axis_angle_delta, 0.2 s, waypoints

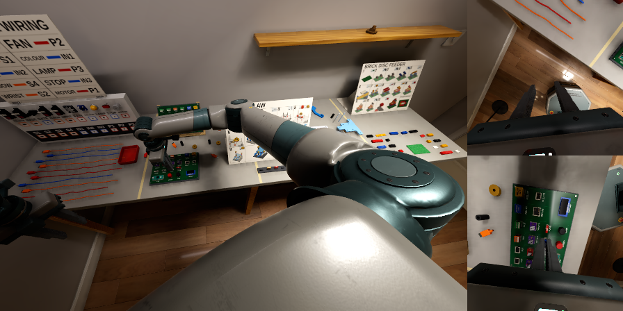R 621 2 41, 0 0 -100, -91 42 0, 4. L 505 355 126, 0 0 -100, 27 -96 0, 50. Base. Head -33 54. Camera 118 -38 694, 49 -32 -81, -55 -84 0

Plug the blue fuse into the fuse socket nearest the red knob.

right position: 0.0 -0.1 -0.8; rotation: 0.18 -0.88 -0.44 0.1; gripper: 0.0
left position: 0.0 0.0 0.0; rotation: 0.36 0.93 0.02 0.1
base: 0.0 0.0 0.0
